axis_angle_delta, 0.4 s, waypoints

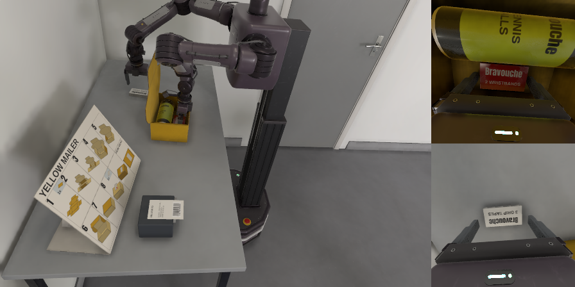R 560 -293 70, -2 -11 -99, -99 17 0, 110. L 333 -19 26, 11 -1 -99, -7 -100 0, 110. Base. Camera 341 1112 855, -13 -75 -64, -99 8 11

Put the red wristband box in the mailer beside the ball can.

right position: 0.0 0.0 0.0; rotation: -0.38 0.90 0.23 0.1
left position: 0.0 0.1 5.0; rotation: 0.23 -0.97 0.04 0.8
base: 0.0 0.0 0.0
